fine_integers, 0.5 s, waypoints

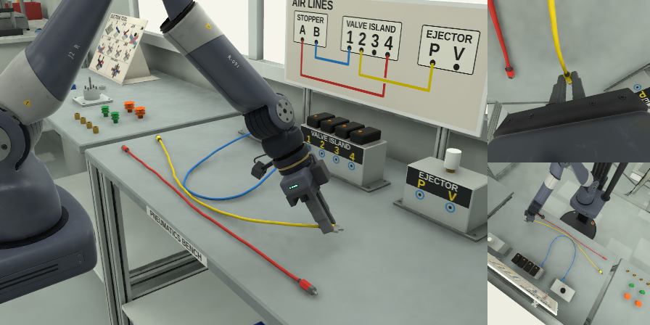R 520 -293 59, 29 -41 -87, 81 58 0, 14. Base. Camera -59 -823 505, 55 74 -39, 80 -60 -1
52029,-29257,5863,12133,23657,-3288,1377,0,0,0

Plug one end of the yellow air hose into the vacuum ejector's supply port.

62747,-30574,8407,6380,25578,-1677,0,-4,1,0
